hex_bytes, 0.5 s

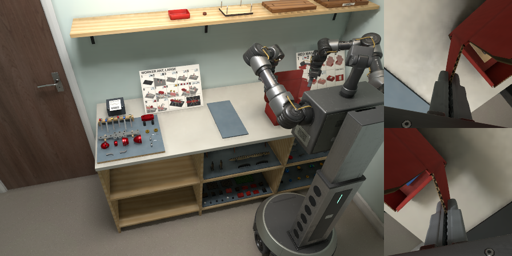R 795 1041 1619, -4 100 -3, 29 5 96, 2. L 489 1038 1546, 6 100 0, 74 -4 -67, 2. Base. Camera 2037, 0 66 75, 100 0 0

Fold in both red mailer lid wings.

81B70181E77483DC6DFFF80290681089A8473E8FFD800800800
